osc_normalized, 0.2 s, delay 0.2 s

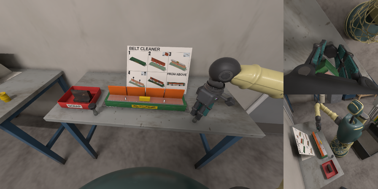R 431 -325 877, 0 0 -100, -40 91 0, 37. Camera 134 -9 1287, 74 -7 -67, -10 -99 0

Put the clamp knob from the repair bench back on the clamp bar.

[-0.005, 0.003, 0.026, 0.000, 0.000, 0.000, 0.50]
